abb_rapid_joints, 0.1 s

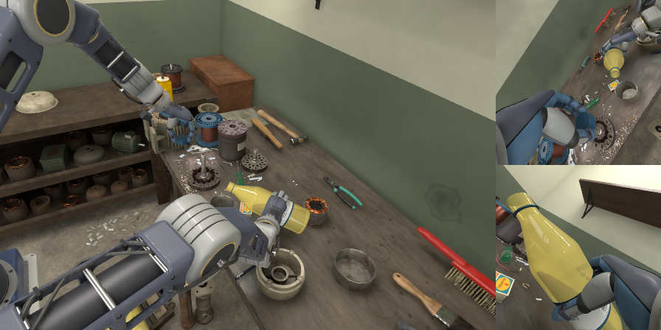R joints -17 87 9 61 -27 -49 16, 873 224 97, 47 53 -71, 63 36 69, 70, tips 13 -3 105, 18 80 106, 4 79 105, -10 80 103. L joints 38 45 -6 92 65 37 -104, 691 460 251, 0 0 -100, -98 17 0, 26, tips 13 -18 104, 20 -56 105, 6 -57 105, -8 -36 47. Torso joints 530. Camera 447 -304 768, 42 67 -61, 87 -49 6
T_ROB_R: MoveAbsJ [-17.4,86.6,8.6,61.1,-27.5,-48.5,16.1], vmax, fine, tool0;
T_ROB_R: g_MoveTo 69.7;
T_ROB_R: Set_thumb [13.3,-2.6,105.2];
T_ROB_R: Set_index [17.7,80.0,105.7];
T_ROB_R: Set_middle [3.5,79.4,105.3];
T_ROB_R: Set_ring [-10.3,80.5,102.6];
T_ROB_L: MoveAbsJ [38.3,45.1,-6.2,91.9,64.6,36.5,-103.6], vmax, fine, tool0;
T_ROB_L: g_MoveTo 25.8;
T_ROB_L: Set_thumb [12.8,-17.9,104.4];
T_ROB_L: Set_index [20.3,-55.8,105.3];
T_ROB_L: Set_middle [6.0,-56.8,105.2];
T_ROB_L: Set_ring [-8.2,-35.8,46.7];
Set_torso [529.8];

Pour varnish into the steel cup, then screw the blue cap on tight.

T_ROB_R: MoveAbsJ [-17.4,86.5,8.6,61.3,-27.4,-48.6,15.9], vmax, fine, tool0;
T_ROB_R: g_MoveTo 54.9;
T_ROB_R: Set_thumb [12.3,31.8,104.2];
T_ROB_R: Set_index [17.8,61.7,106.6];
T_ROB_R: Set_middle [3.8,67.0,104.2];
T_ROB_R: Set_ring [-9.8,73.1,103.1];
T_ROB_L: g_MoveTo 11.1;
T_ROB_L: Set_thumb [16.4,-43.9,96.4];
T_ROB_L: Set_index [18.5,-44.8,102.2];
T_ROB_L: Set_middle [5.0,-42.8,99.2];
T_ROB_L: Set_ring [-8.2,-35.9,46.6];
